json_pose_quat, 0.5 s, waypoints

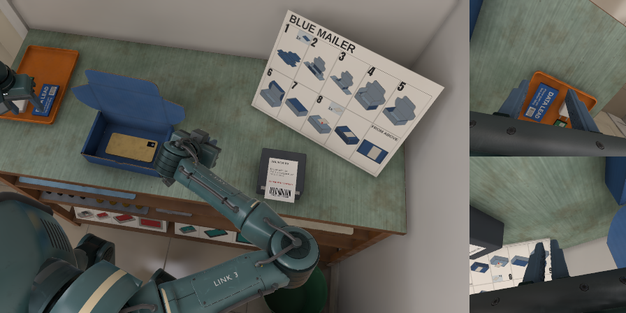R 492 -147 129, 64 -3 -77, 4 100 -1, 10. L 372 351 102, 0 0 -100, -54 84 0, 57. Base. Camera 146 -380 984, 36 17 -92, 44 -90 1
{"right": {"position": [0.492, -0.147, 0.129], "rotation": [0.342, 0.015, 0.940, -0.011], "gripper": 0.010}, "left": {"position": [0.372, 0.351, 0.102], "rotation": [0.002, 0.283, -0.959, 0.001], "gripper": 0.057}, "base": [0.000, 0.000, 0.000]}

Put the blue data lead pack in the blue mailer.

{"left": {"position": [0.443, 0.394, 0.060], "rotation": [-0.001, 0.168, -0.986, 0.002]}}
